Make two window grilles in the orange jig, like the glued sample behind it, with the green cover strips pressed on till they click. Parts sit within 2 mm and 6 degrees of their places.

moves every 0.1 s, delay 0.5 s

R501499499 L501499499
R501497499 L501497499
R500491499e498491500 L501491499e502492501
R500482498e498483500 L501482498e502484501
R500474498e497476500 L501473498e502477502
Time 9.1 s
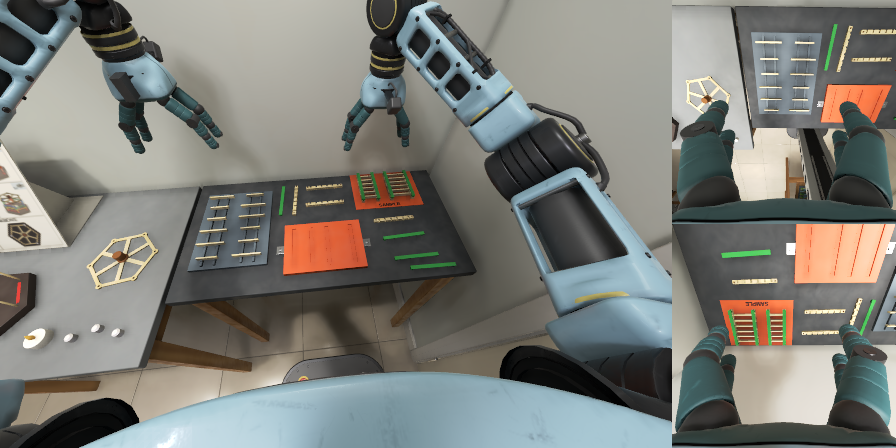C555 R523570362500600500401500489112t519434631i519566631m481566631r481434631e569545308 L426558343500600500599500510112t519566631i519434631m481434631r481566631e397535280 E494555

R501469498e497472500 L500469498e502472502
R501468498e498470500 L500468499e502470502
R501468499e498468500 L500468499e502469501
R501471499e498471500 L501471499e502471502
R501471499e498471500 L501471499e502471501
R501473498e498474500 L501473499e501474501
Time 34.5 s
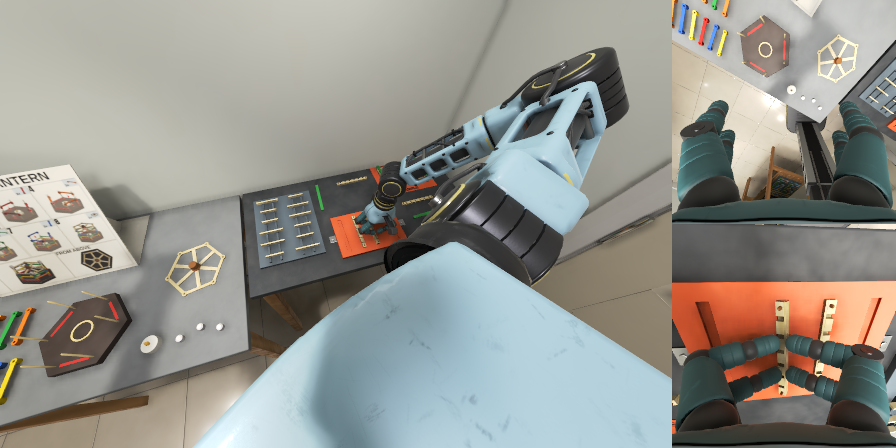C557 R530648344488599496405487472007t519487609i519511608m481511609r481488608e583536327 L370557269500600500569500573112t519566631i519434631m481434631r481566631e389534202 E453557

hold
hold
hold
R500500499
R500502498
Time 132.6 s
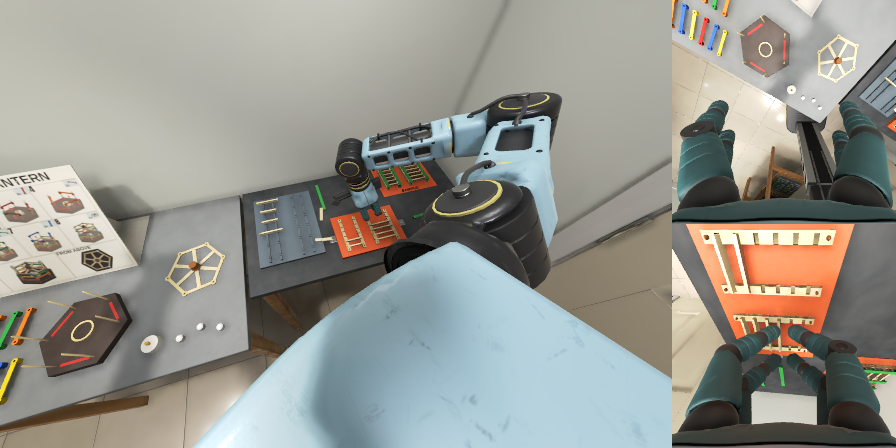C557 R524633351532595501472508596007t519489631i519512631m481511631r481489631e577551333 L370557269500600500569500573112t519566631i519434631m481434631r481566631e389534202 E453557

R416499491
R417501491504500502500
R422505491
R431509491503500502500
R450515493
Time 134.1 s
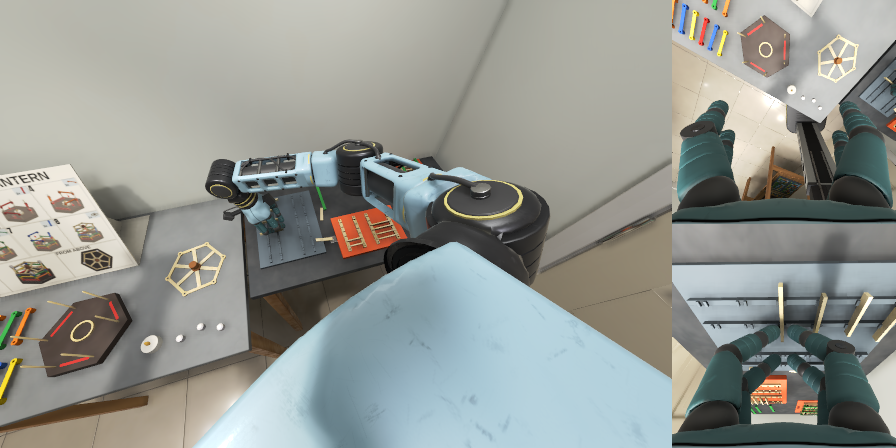C557 R455638344530595508473501596006t519489631i519511631m481511631r481489631e514573334 L370557268500600500569500573112t519566631i519434631m481434631r481566631e389534201 E453557

R502505498t500497500i500503500m500503500r500497500
R502510497
R502512497
R502510498
R502506498
hold
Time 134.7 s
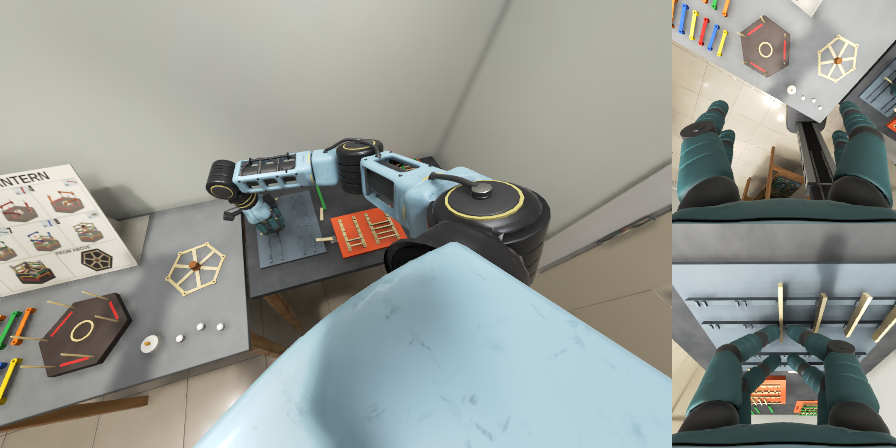C557 R455638344530595509472500596006t519489631i519511631m481511631r481489631e514572334 L370557269500600500569500573112t519566631i519434631m481434631r481566631e390534201 E453557

hold
hold
hold
Rt500505500i500494500m500496500r500504500
hold
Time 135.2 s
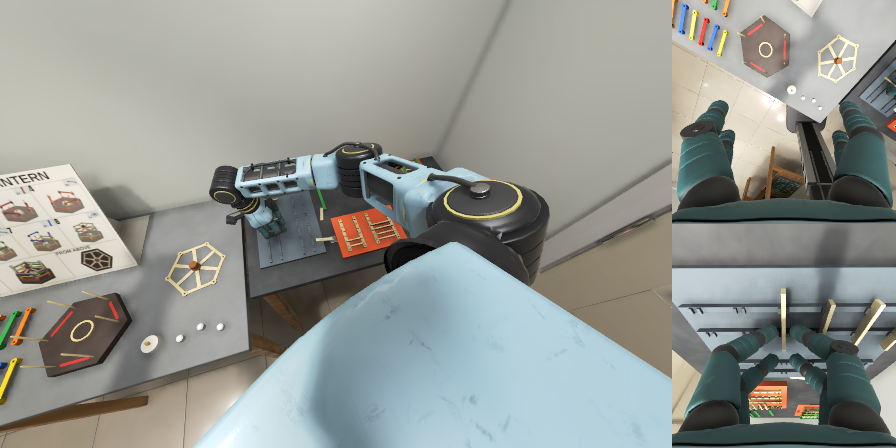C557 R456642343530595509472500596012t519486631i519514631m481514631r481486631e514574334 L370557269500600500569500573112t519566631i519434631m481434631r481566631e390534201 E453557

Rt500505499i500494499m500496500r500504500
Rt500505499i500494499m500496500r500504500
R500500499t500505500i500499499m500496500r500504500
Rt500499500m500496500r500504500
R500498499m500496500r500504500
R501497499t500503499i500493498m500497499r500503499
R502491499t500506498i500491497m500495497r500505497
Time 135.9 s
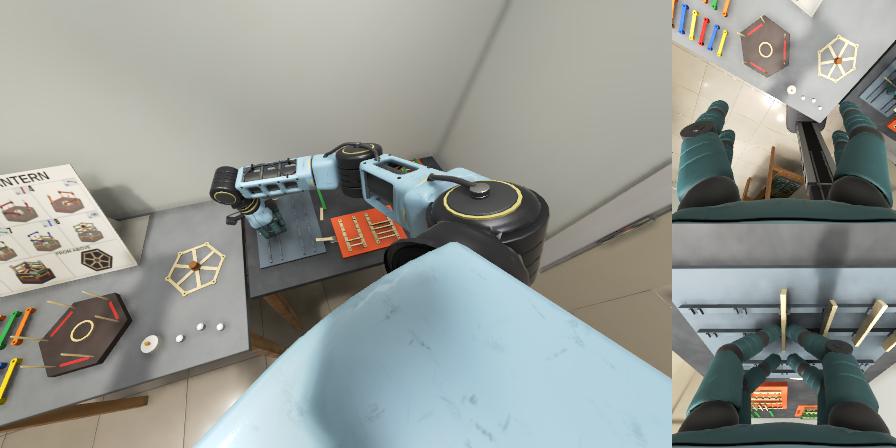C557 R456642343530595509472500596003t519490631i519509631m481511631r481489631e514574334 L370557269500600500569500573112t519566631i519434631m481434631r481566631e390534201 E453557

R503485499
R512479501
R525477502499500500500
R544480506
R560486509498500499500
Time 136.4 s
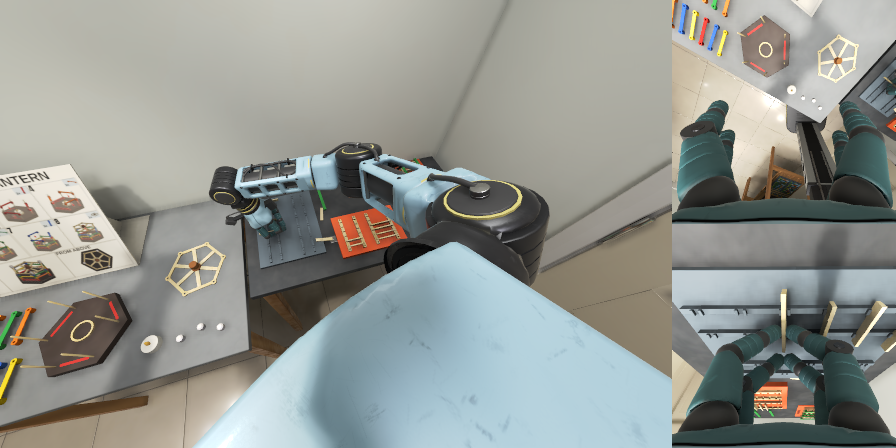C557 R455642343530595509472500596002t519491631i519509631m481507631r481493631e514574334 L370557269500600500569500573112t519566631i519434631m481434631r481566631e390534201 E453557

R573491512497500499500e566488515
R580495513497500498500e571484511
R583497514496501498500
R583499514
R583500514496501498500
